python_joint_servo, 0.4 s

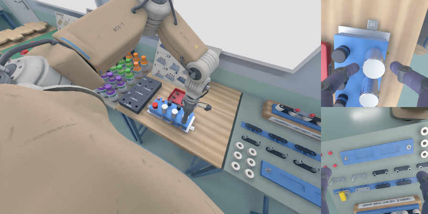R joints 132 3 137 77 51 51 101, 452 -433 275, 0 0 -100, 0 100 0, 126, tips 0 -74 146, 0 74 147. L joints 104 12 -128 102 -54 6 -160, 369 163 67, 0 0 -100, -92 -39 0, 46, tips 0 32 146, 0 -31 146. Torso joints 611. Base. Head 44 55. Camera 69 49 579, 41 40 -82, 70 -72 0
right.servo_j([2.306, 0.046, 2.393, 1.335, 0.886, 0.894, 1.755])
right.gripper.move(0.126)
right.move_thumb(0.000, -0.074, 0.146)
right.move_index(0.000, 0.074, 0.147)
left.servo_j([1.820, 0.214, -2.230, 1.781, -0.935, 0.111, -2.785])
left.gripper.move(0.046)
left.move_thumb(0.000, 0.032, 0.146)
left.move_index(0.000, -0.031, 0.146)
torso.move(0.611)
base.move(0.000, 0.000, 0.000)
head.move(0.769, 0.961)

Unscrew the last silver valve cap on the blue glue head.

left.servo_j([1.821, 0.215, -2.229, 1.781, -0.935, 0.110, -2.784])
left.gripper.move(0.036)
left.move_thumb(0.000, 0.028, 0.146)
left.move_index(0.000, -0.025, 0.146)
